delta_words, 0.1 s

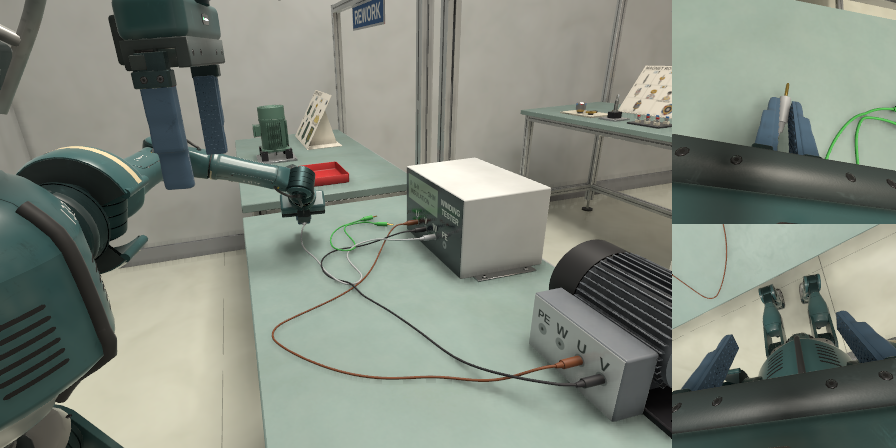R -126 77 370, 0 100 0, 3 0 -100, 110. L -116 423 1092, -8 71 70, 99 0 12, 11. Base. Camera 469, -2 38 93, 100 6 0

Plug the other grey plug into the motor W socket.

R right 0 L right 10 up 17 near 38 cw 5 close 11 B500500500
